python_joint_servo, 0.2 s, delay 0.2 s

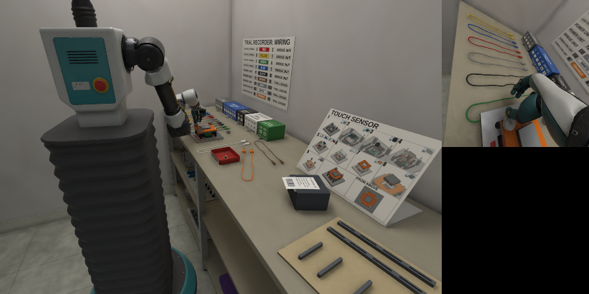R joints 14 13 91 -5 -67 26, 530 -355 77, 8 -3 -100, 91 -41 9, 30, tips 18 25 124, 24 70 126, 7 70 125, -10 40 66, -22 39 60. Torso joints 458. Base. Camera -892 -301 534, 90 -13 -41, -15 -99 -1
arm.servo_j([0.243, 0.223, 1.596, -0.081, -1.169, 0.451])
arm.gripper.move(0.030)
arm.move_thumb(0.018, 0.025, 0.124)
arm.move_index(0.024, 0.070, 0.126)
arm.move_middle(0.007, 0.070, 0.125)
arm.move_ring(-0.010, 0.040, 0.066)
arm.move_little(-0.022, 0.039, 0.060)
torso.move(0.458)
base.move(0.000, 0.000, 0.000)

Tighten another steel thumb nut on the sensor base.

arm.servo_j([0.135, 0.235, 1.734, -0.084, -1.202, 0.473])
arm.move_thumb(0.013, 0.025, 0.124)
arm.move_little(-0.021, 0.039, 0.060)
